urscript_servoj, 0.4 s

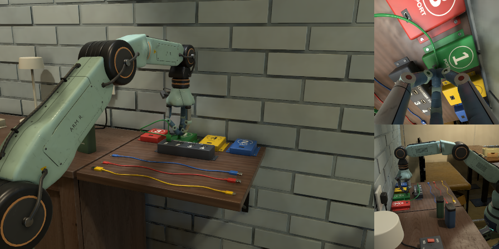R joints 15 33 50 4 85 48, 606 -147 850, -2 0 -100, 45 -89 -1, 0, tips 0 -7 146, 5 2 146, -6 3 146. Torso joints 30. Base. Camera -417 -411 1159, 94 22 -26, 23 -97 1
servoj([0.2611, 0.5738, 0.8673, 0.0613, 1.4863, 0.8439])
rq_move(255)
set_thumb([0.000, -0.007, 0.146])
set_index([0.005, 0.002, 0.146])
set_middle([-0.006, 0.003, 0.146])
set_torso([0.030])
set_base([0.000, 0.000, 0.0000])

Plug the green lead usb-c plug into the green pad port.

servoj([0.2622, 0.5758, 0.8541, 0.0612, 1.4977, 0.8441])
set_thumb([0.000, 0.000, 0.142])
set_index([-0.005, -0.003, 0.139])
set_middle([0.005, -0.003, 0.139])
set_base([0.000, 0.000, 0.0001])
